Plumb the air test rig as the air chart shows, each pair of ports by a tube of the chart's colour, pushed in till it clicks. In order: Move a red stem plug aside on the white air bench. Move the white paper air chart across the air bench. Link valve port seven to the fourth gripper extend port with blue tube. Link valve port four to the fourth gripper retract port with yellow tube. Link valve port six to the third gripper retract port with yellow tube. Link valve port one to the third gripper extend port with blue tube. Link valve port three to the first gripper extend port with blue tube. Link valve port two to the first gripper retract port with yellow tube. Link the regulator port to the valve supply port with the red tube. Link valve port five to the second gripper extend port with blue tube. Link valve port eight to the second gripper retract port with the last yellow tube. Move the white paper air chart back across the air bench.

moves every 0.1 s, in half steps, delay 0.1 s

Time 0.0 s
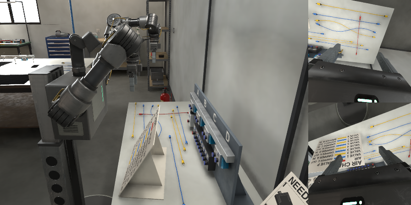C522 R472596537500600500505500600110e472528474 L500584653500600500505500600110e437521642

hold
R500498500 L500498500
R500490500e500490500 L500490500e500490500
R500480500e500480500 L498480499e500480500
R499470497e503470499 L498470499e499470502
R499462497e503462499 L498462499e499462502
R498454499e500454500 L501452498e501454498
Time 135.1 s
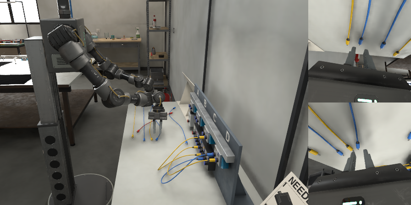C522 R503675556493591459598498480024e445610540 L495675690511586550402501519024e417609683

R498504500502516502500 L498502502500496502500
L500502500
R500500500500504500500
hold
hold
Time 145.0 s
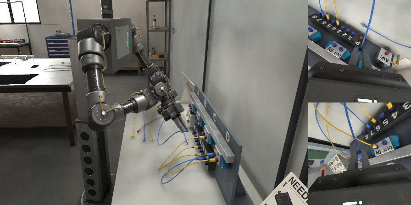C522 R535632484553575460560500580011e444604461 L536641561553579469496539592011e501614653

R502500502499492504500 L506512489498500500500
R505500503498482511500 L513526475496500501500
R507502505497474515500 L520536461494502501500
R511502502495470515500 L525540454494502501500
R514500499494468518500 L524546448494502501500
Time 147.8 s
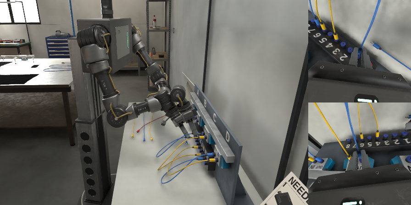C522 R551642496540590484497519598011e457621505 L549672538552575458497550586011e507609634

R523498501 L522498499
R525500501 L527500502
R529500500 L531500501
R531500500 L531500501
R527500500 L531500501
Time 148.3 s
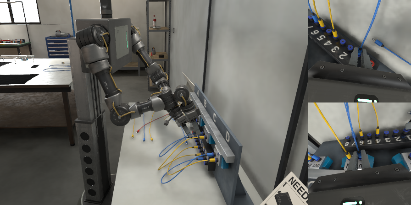C522 R554642496539591484497519598011e461619505 L552672538551575458497550586011e508609633

hold
R523500501
R523500501499498496500
hold
hold
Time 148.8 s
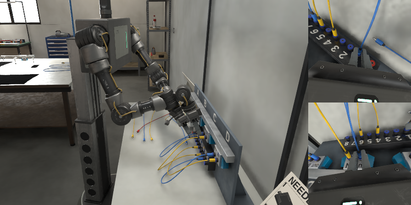C522 R554642496538591484496519598011e462619505 L553672538550576458497550587011e508609633

R511500502 L511500502e506496501
R500500500 L498500500e503498503
R496498501 L496500501
L496500501
R498498502
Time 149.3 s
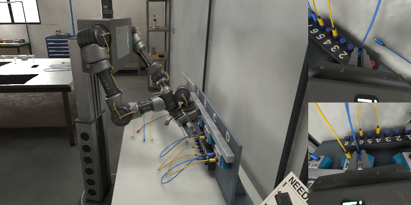C522 R554642496539591484496519598011e460620505 L553672538552575458497551586011e509608634

R498498500
L496500501
hold
R498498500500502500514 L496500501500500500514
R498498500500502500512 L496500501500500500512
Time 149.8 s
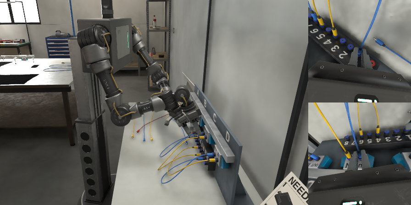C522 R554642496540590484496519598011e459620505 L553672538552574458497551586011e509608634

R496498501500500500500
R498498502 L496500501
R500500502
hold
hold
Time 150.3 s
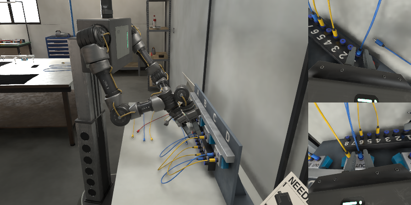C522 R554642496540590484497519598023e459620505 L552672538552574458497551586023e508609634

hold
hold
R493482504 L492482510
R489466506500502500500 L487470523
R488464511502512498500 L480470551504494501500
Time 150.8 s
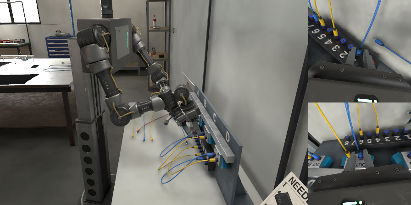C522 R553639496540590483497519598023e459620504 L551669540552575458497551586023e509609637

R489478517505524495500 L480482578506488501500e500506566
R489494525507534492500 L481492602511482502500e500506576
R489504533509538492500 L486498616513478501500e499502580
R487514544509538494500 L491500619513478503500e494500579
R487520554509538494500 L493498618513478503500
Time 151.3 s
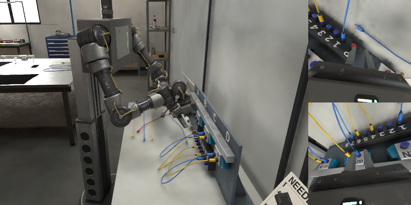C522 R550638503540589477524514596023e460617495 L547666564556578472484543589023e508610655

R487528564507538494500 L496498622513478503500
R488534568507538492500 L495496622513478501500
R489540572509538492500 L496496622513478501500
R489544572510540492500 L495496622513478503500
R489546572509538492500 L496496624515476503500
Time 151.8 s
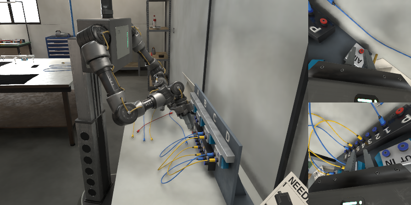C522 R547647520536588470555505583023e467613491 L546665594557582491466533588023e505608675

R490546570509538492500 L498494623515476503500
R492546567509538492500 L497496621513478503500
R493546563509538492500 L496498622513478503500
R494546559509538492500 L495500620513478503500
R497546552509538492500 L495500618513476503500
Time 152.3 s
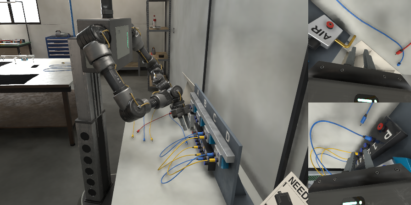C522 R546658536532588464580496560023e475612501 L545664624555583511449523583023e498604692

R497544542509538492500 L495502620515476503500
R499540535507538492500 L493504620515476503500
R498538527507538492500 L494510622515476505500
R501536522507538492500 L489516619513476505500
R499534516509538492500 L489522619513476505500
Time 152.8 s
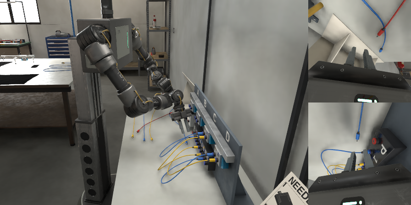C522 R545669544525588460594487531023e477612515 L543666654547583531432511573023e487601705

R498530511509538492500 L488526613515474503500
R499526504507534492500 L485534601515476503500
R500522502505530493500 L487538583513478503500
R500516500505524495500 L490536557509484504500
R500510500503516495500 L495528532507488503500
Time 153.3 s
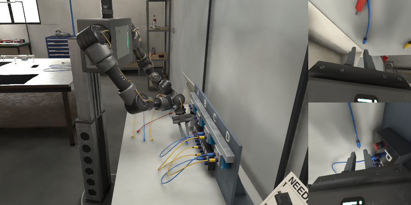C522 R545675546519589459598481502023e477613524 L540674677537580548420501559023e479601709

R500504500502508498500 L497516513
L499506504
hold
R500500500
L500500500
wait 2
R502514500 L500512500502496500500
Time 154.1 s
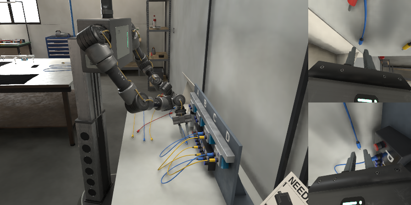C522 R545675546518589459598480499023e477613525 L540676678535579550418500557023e479602708

R504528499502498500500 L500524500
R506536501 L500532500500496500500
R506534501 L500532500500496500500
R504528501500498498500 L500528500
R502522500 L500522500
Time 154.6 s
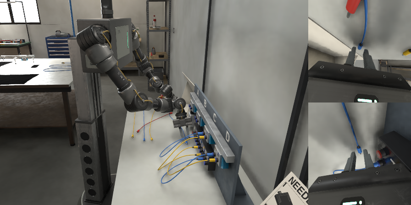C522 R547682546518590460598480499023e475613530 L540683679533579552416500555023e480605704

hold
R502504500
hold
L500500500
hold
R500500500500500500476 L500500500500500500476
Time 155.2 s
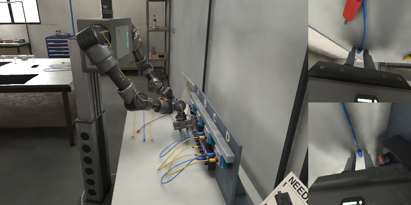C522 R547684546519589460598479500023e475613531 L540685679534579552416500555023e479605703

hold
hold
hold
hold
hold
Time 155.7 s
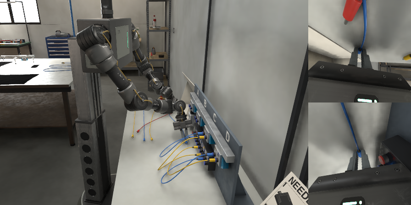C522 R547684546519589460598479500011e475613531 L540685679533579552416500555011e479605703

hold
hold
L500500500500500500514
L500500500500500500512
hold
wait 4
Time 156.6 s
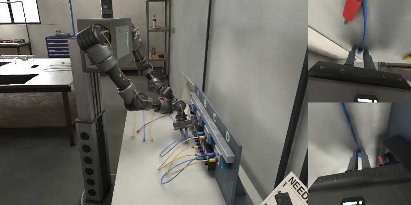C522 R547684546519589460598479500011e475613531 L540685679533579552416500555023e479605703

hold
hold
L500486498
L500470498
L498454490497508503500
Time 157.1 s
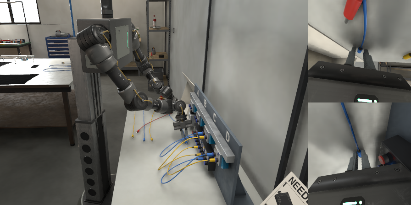C522 R547684546519589459598479500011e475613531 L540682678534579552416500555023e480604705

L491448479491514508500
L482440457488522511500
L476442438486524513500e448518497
L472460418486528513500
L469486413486528513500
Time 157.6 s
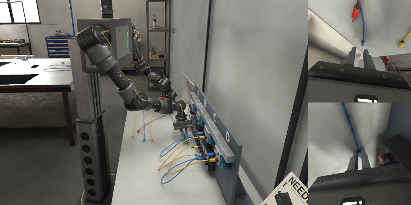C522 R547684546519589459598479500011e475613531 L536669667534586538427499568023e470606706

L474512418488526511500
L482530436491520508500
L489534459493514506500
L493526479495510505500
L496516493
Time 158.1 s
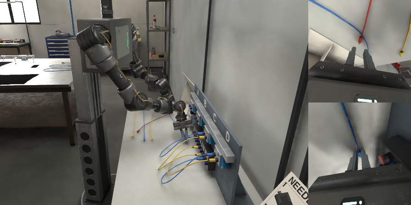C522 R547684546519589459598479500011e475613531 L531675653533591525439500579023e464613698

hold
hold
hold
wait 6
L497514497500502500500
L495528495
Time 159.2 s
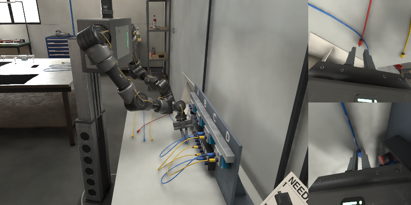C522 R547684546519589459598479500011e475613531 L531676653533591525440500580023e464613697

L495536497498502500500
L500534498
L498530498
L500520498
L500510500
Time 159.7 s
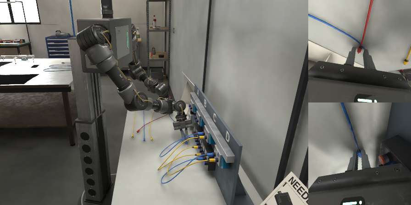C522 R547684546519589459598479500011e475613531 L530684652533591524441500581023e464614696

L500504500
hold
hold
L500500500500500500476
hold
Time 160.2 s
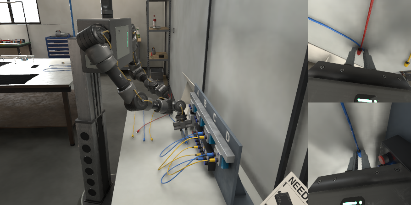C522 R547684546519589459598479500011e475613531 L530685652533591524441500581020e464614696

hold
hold
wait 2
L498486500
L493474504500496500500
L482474512500488500500
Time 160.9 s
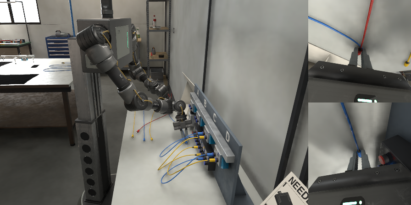C522 R547684546519589459598479500011e475613531 L530683652533591524441500581011e463614697

L471484518500482500500
L463492526500476500500
L458496532500470500500
L454502534500468500500
L454506532502470502500
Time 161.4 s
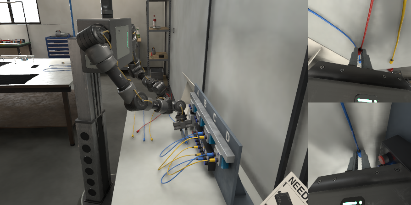C522 R547684546519589459598479500011e475613531 L522680658528592529426501568011e461610702

L459512529502472502500
L466514524500476500500
L477522517500484500500
L488524509500492500500
L495518503
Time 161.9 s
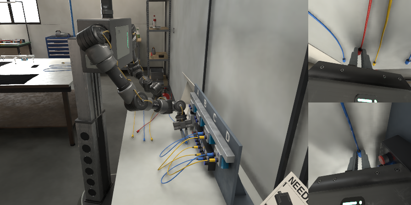C522 R547684546519589460598479500011e475613531 L514684664521591535415500552011e459610703

hold
hold
hold
L500504500500500500514
L500504500500500500512
hold
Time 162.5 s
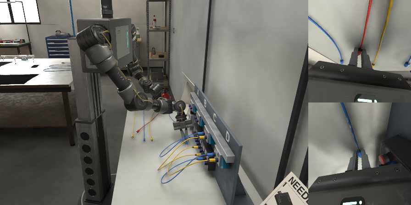C522 R547684546519589459598479500011e475613531 L514685664522591535414501552011e459610704

hold
hold
hold
hold
hold
L500486500
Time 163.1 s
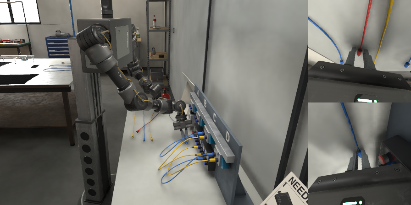C522 R547684546519589460598479500011e475613531 L514685664521591535414500552023e459610703

L502470500
L510454506504500499500
L524444515505502497500
L545438527511502494500
L565440535513502493500
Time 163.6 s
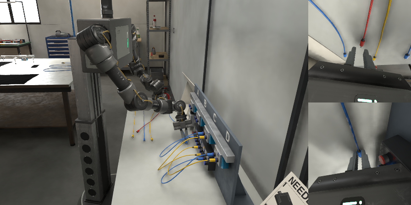C522 R547684546519589460598479500011e475613531 L518674667524590537415501553023e464606708

L579460542518502490500
L583490543518504490500
L578516540518504490500
L562530532513502493500
L542530522509502494500
